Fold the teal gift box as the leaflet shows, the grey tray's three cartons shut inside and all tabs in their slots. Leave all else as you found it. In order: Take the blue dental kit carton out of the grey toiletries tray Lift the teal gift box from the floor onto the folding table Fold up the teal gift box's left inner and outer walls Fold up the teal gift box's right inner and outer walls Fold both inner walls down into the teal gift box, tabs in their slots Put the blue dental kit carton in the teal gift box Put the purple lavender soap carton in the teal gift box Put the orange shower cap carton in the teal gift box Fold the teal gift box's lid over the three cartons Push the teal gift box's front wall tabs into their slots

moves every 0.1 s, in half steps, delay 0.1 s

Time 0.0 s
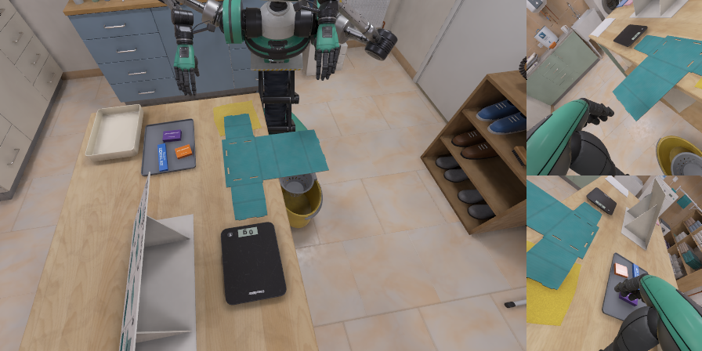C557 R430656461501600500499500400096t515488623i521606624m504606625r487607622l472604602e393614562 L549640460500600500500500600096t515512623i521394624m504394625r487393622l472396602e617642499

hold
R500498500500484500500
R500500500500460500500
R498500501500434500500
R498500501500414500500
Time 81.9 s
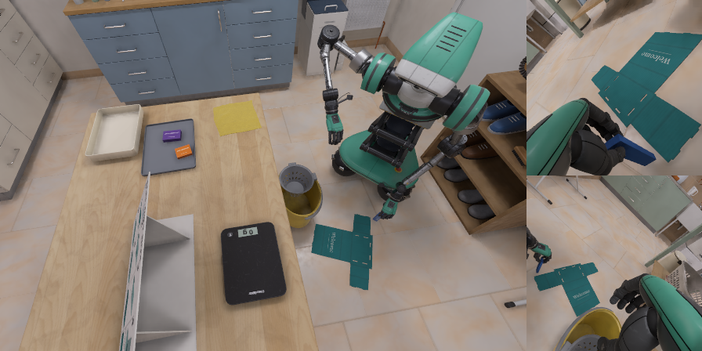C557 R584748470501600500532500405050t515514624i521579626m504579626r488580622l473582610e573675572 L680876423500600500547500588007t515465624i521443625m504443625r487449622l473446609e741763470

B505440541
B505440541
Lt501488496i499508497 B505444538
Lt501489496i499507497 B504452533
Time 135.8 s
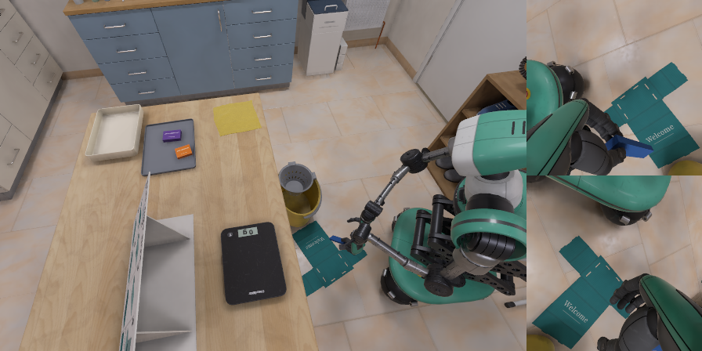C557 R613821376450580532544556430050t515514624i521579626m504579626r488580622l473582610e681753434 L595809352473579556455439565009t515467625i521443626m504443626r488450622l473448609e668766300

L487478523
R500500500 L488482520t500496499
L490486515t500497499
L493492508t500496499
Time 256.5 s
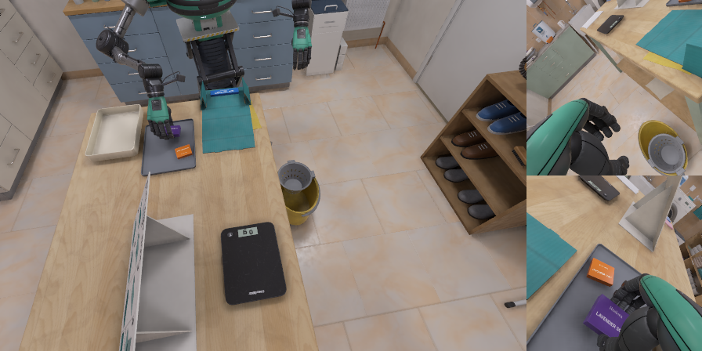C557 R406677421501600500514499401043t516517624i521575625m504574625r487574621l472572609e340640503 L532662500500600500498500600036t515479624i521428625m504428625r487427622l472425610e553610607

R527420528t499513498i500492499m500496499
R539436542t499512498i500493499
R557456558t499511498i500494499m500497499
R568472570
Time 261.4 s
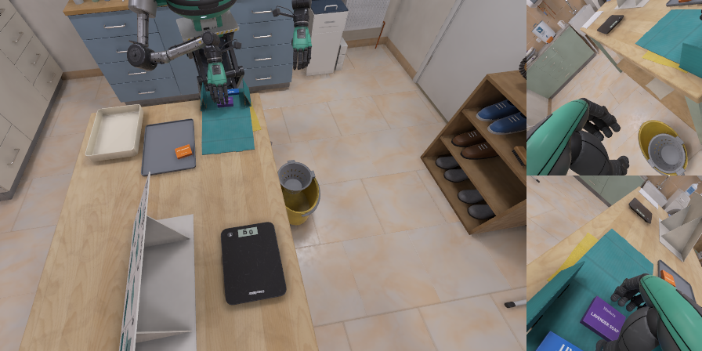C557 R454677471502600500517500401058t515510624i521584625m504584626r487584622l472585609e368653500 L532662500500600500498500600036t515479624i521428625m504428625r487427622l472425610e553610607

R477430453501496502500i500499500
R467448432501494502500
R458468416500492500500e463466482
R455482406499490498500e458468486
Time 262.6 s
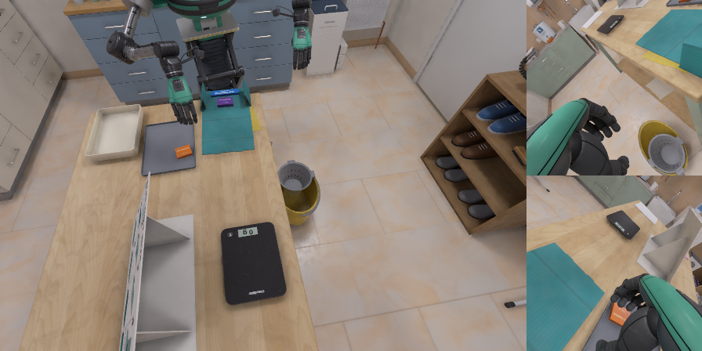C557 R429662418501600501534500406058t515510624i521583625m504583626r487584622l472585609e356637492 L532662500500600500498500600036t515479624i521428625m504428625r487427622l472425610e553610607

R461530421498494501500
R470542437498496501500
R478546455497496499500
R488536475
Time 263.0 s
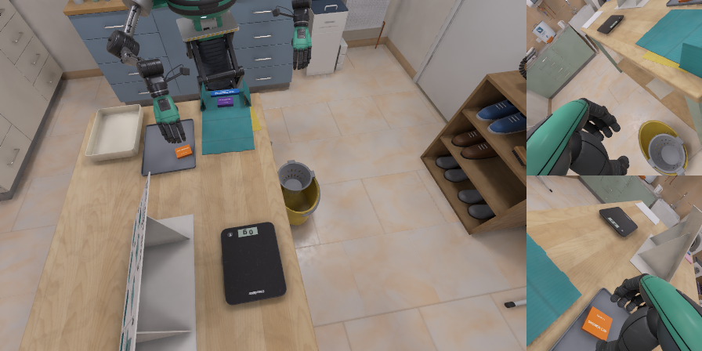C557 R421669402501600501539500408058t515510624i521583625m504583626r487584622l472585609e360636490 L532662500500600500498500600036t515479624i521428625m504428625r487427622l472425610e553610607

R495518491
hold
hold
hold
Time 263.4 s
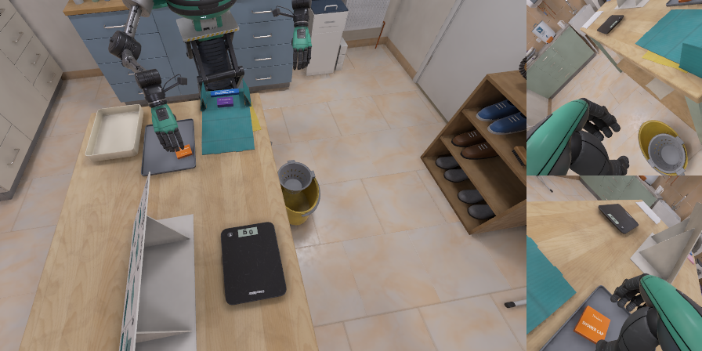C557 R420672400501600500539499408058t515510624i521583625m504583626r487584622l472585609e360636490 L532662500500600500498500600036t515479624i521428625m504428625r487427622l472425610e553610607

R502518499t500495500i500506500m500506500r500506500l501503500
R503538496t500494500l501504500
R503550496i500505500
R501548497l500503499
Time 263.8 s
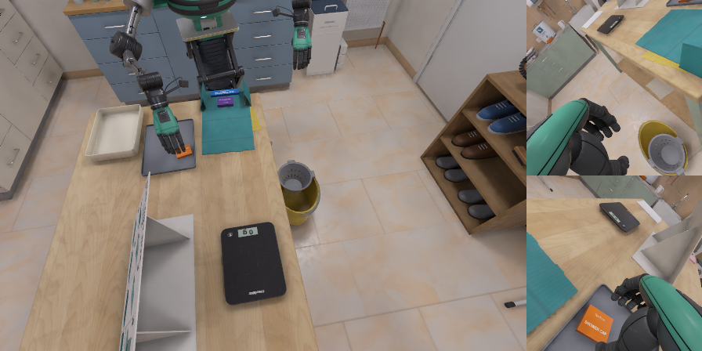C557 R420677400501600500539499408067t515506624i521588625m504588626r487589622l473589609e361638491 L532662500500600500498500600036t515479624i521428625m504428625r487427622l472425610e553610607

R502542499500500500500
R503534501
R501524502
R500514500
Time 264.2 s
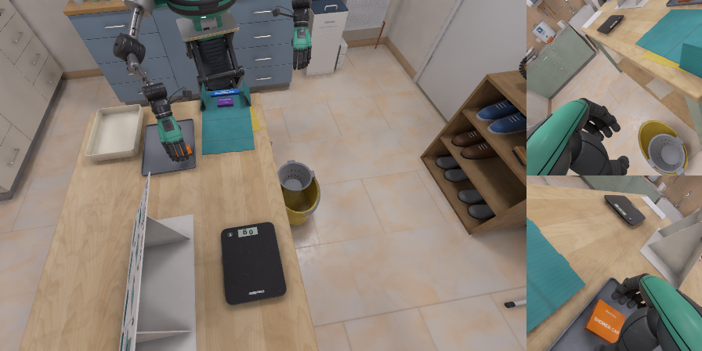C557 R420686399501600500539500408069t515504624i521589625m504589626r487590622l473589609e363640492 L532662500500600500498500600036t515479624i521428625m504428625r487427622l472425610e553610607

hold
Rm500501500
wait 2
Rt500506500i500494500m500495500r500495500l499496500
Rt500511500i500489500m500489500r500489500l499490500
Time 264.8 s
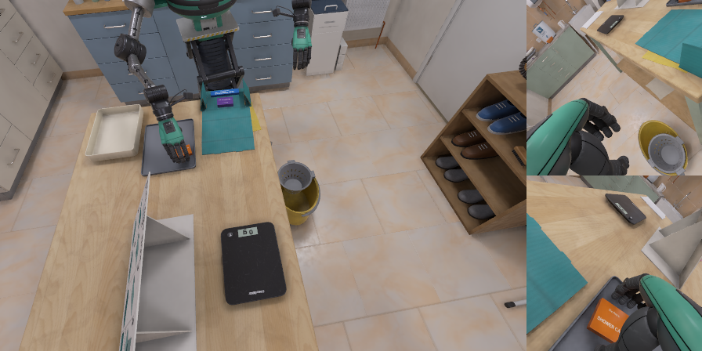C557 R421687399501600499539499408069t515504624i521589625m504589625r487589622l473589609e363640492 L532662500500600500498500600036t515479624i521428625m504428625r487427622l472425610e553610607

Rt500512500i500488500m500488500r500488500
Rt500511500i500495500m500494500r500495500l500494498
Rt500503500i500496500m500495500r500495500l500500499
R499504498t500503500l500498500
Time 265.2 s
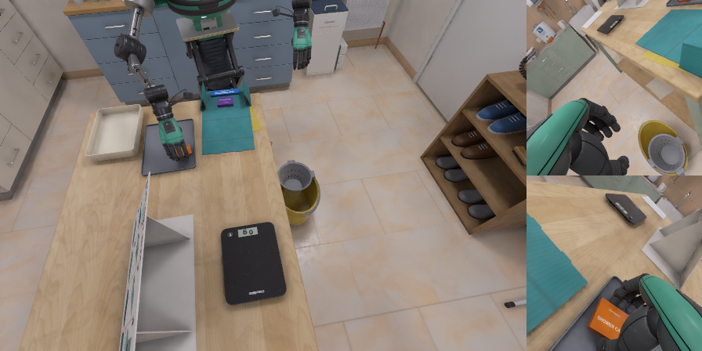C557 R420687399501600500539499408048t515515625i521577625m504578625r487578622l472578609e363640492 L532662500500600500498500600036t515479624i521428625m504428625r487427622l472425610e553610607

Rt500504500l500499500
Rt500506500i500498500m500499500r500496500l500495500
R498500501t501519497i500492499m500497499r500496500
R498496501t502530493i500486497m500493498r501496499
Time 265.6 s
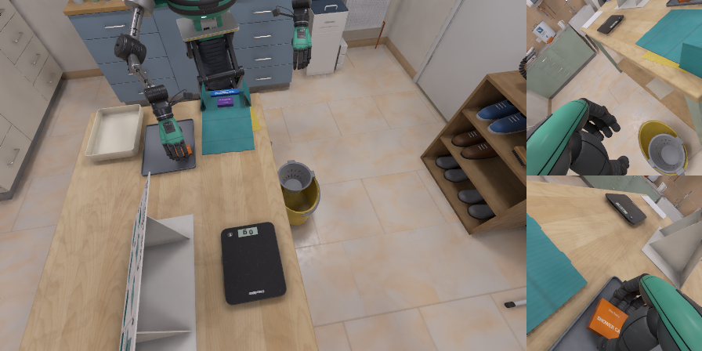C557 R420687399501600500539500408044t515516625i521575625m504575625r487574622l472574609e363640492 L532662500500600500498500600036t515479624i521428625m504428625r487427622l472425610e553610607

R500484500t502526493r501495499
R501468502t501521496i499487498m500492499r501496499l500497500
R503450505t499511498i499492499m500495499r500498499e489482492
R504434511t498505500i500495500m500497500l500497500
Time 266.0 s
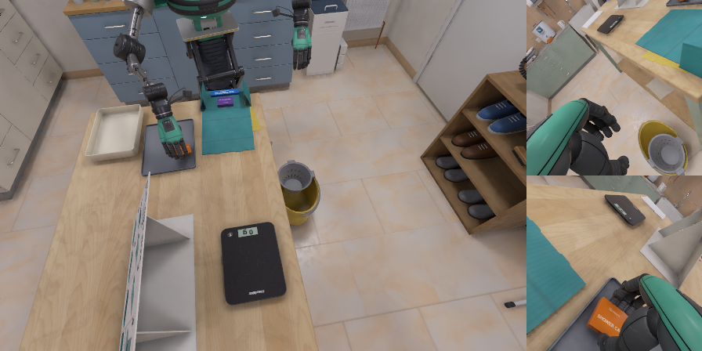C557 R421682400501600500539499408042t516518624i521575625m504575625r488574622l472572609e362639491 L532662500500600500498500600036t515479624i521428625m504428625r487427622l472425610e553610607

R508424523500502500500t498504500i500496500m500498500r500499500
R516424537500504500500t498504500i500497500r500500501
R527436554502506499500t499504499i500498499
R536456569503508501500t500504499i500499499m500499499r500499500
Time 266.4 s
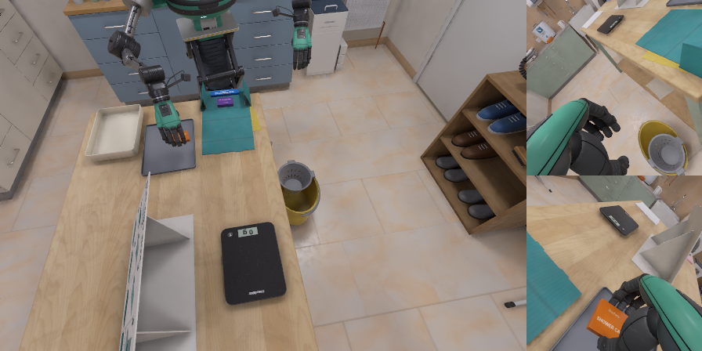C557 R423667406501600499537499407044t514515625i521574626m504574626r487575622l472570609e358636491 L532662500500600500498500600036t515479624i521428625m504428625r487427622l472425610e553610607

R542476584501510502500
R548490592500510500500t501508500i500497500r500498499
R550496596502510499500t501512499i500495500m501497500
R550496596503512501500t501517497i500492499m501495499r500498499
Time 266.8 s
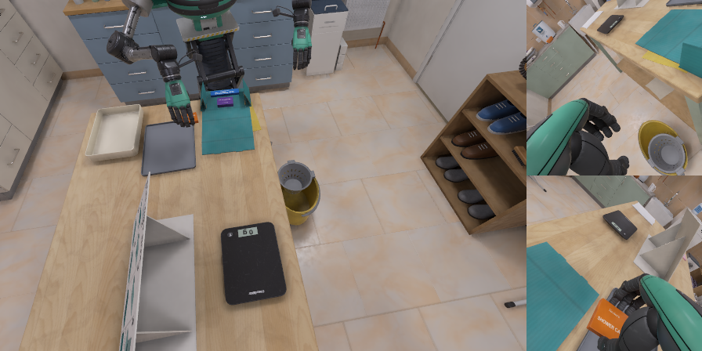C557 R432662423501600499531499405044t515515625i521575625m504575625r487574622l472570609e357640493 L532662500500600500498500600036t515479624i521428625m504428625r487427622l472425610e553610607

R549498597503512501500t500516497
R549502597503512501500t500512498i500493499m500496499e521516505
R547506597503512501500t500509499i500494499m500497499r500499500
R547506597501512502500t499507499i500495499
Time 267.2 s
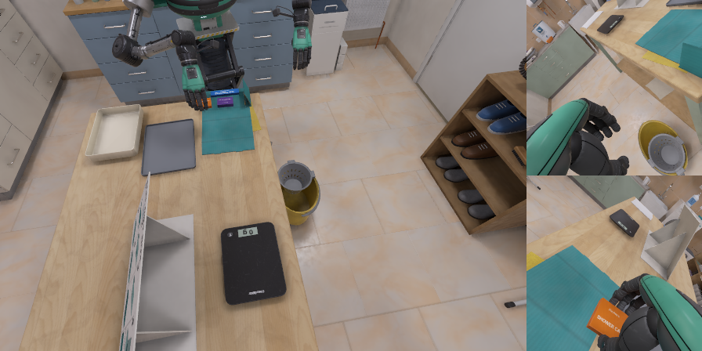C557 R442662444501600500522499402043t515516624i521575626m504574625r487574621l472570609e361644494 L532662500500600500498500600036t515479624i521428625m504428625r487427622l472425610e553610607

R546514596501510502500t499507499i500496499
R543520590500510500500m500498500
R536522578502508499500t500509499
R528522560t501511499i500495500m500497500
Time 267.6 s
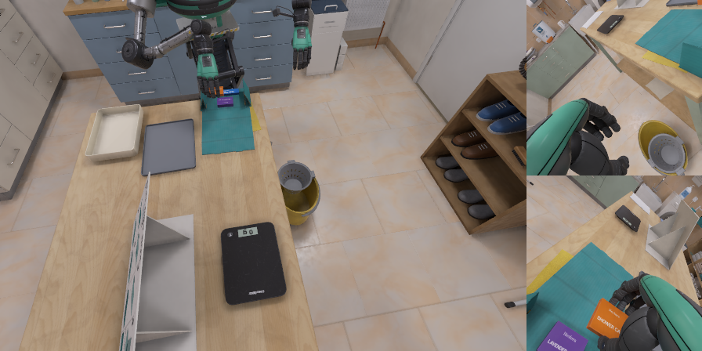C557 R452665463501600499514499401044t515515624i521574625m504575625r487574622l472570609e370649497 L532662500500600500498500600036t515479624i521428625m504428625r487427622l472425610e553610607

R517518539501502502500
R507508517
Rt500509499
R500498500502500499500t499507499i500496499m500497499
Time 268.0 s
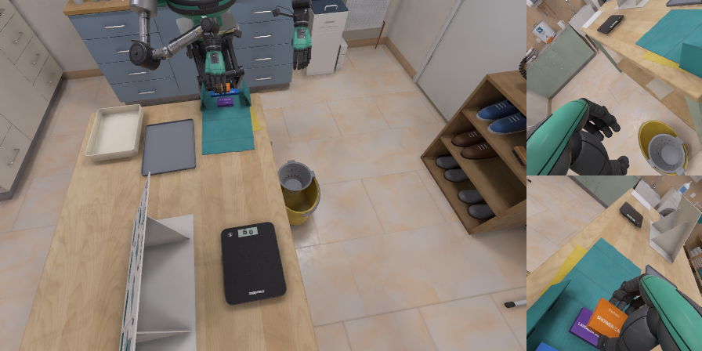C557 R455668470501600499512499401043t515516624i521575626m504575626r487574622l472570609e372651498 L532662500500600500498500600036t515479624i521428625m504428625r487427622l472425610e553610607

R500498500t499505499m500498499r500499500
Ri500497499
R500510500t500506500
R501528497500498500500t501511499i499496499
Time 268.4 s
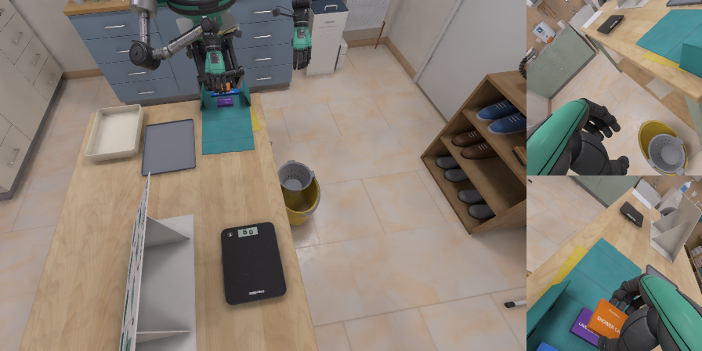C557 R455668470501600500512500401044t514515624i521574625m504574625r487574622l472570609e372651498 L532662500500600500498500600036t515479624i521428625m504428625r487427622l472425610e553610607

R500544496t501514498i499494499m500497499r500498500
R500554496500498500500m500496499
R500550496i500493499e486506508
R501538497t500511498
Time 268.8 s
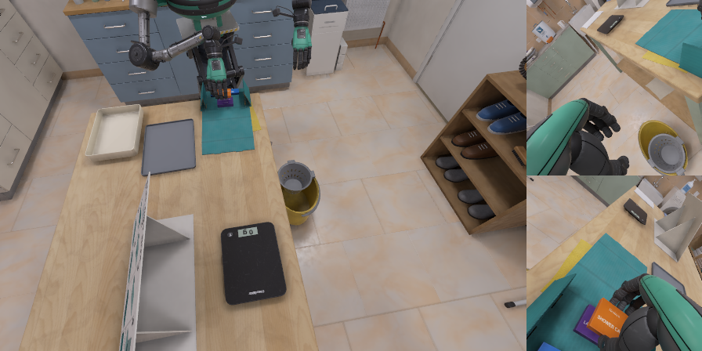C557 R455679469501600500514500401043t515516624i521575625m504575625r487574622l472570609e369653501 L532662500500600500498500600036t515479624i521428625m504428625r487427622l472425610e553610607

R499524498
R500516500t500511499i500494500
R500508500i500494499
R500504500
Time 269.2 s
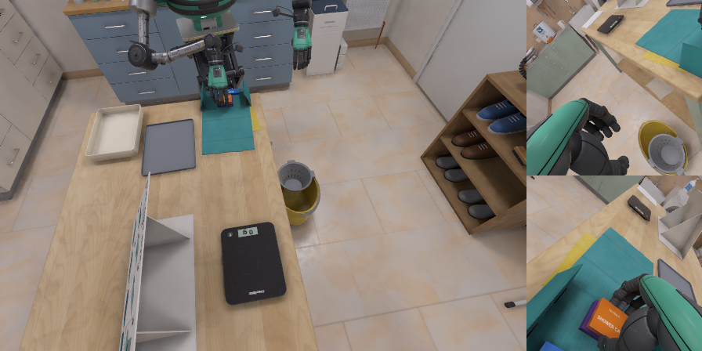C557 R455683469501600500514500401043t515516624i521574626m504574625r487574622l472570609e368654502 L532662500500600500498500600036t515479624i521428625m504428625r487427622l472425610e553610607

Rt500510499i500495499m500497500
hold
Rt500509499i500496500m500498500
Rt500505500i500498500m500499500r500499500
Rt500501500i500499500m500500499r500499500
